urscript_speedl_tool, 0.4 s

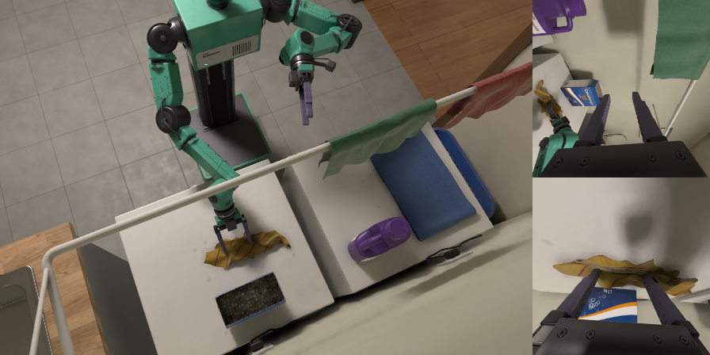R -23 1378 245, 26 75 -60, 92 0 40, 80. L 166 951 521, 7 8 -99, 4 -100 -8, 40. Camera 2245, 5 94 34, 100 -6 0

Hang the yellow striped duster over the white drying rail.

speedl(in_tool([-0.006, 0.000, -0.005, -0.01, -0.01, 0.01]), a=5) # right
rq_move(0) # right
speedl(in_tool([0.001, 0.000, 0.001, 0.00, 0.00, 0.00]), a=5) # left
rq_move(126) # left
